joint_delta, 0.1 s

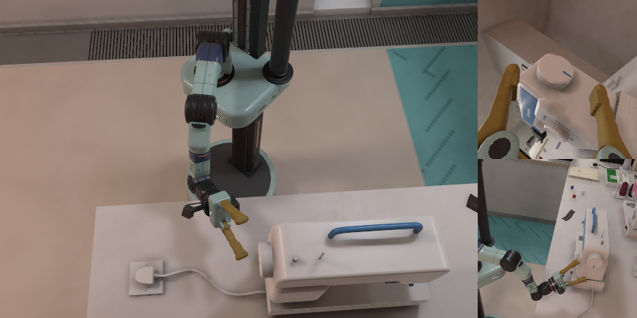R joints -36 76 77 147 91 93, 396 393 205, 28 87 40, 33 30 -89, 100. Torso joints 779. Camera 620 578 1164, -35 -30 -89, -66 75 0

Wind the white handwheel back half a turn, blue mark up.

R489519466528485520500
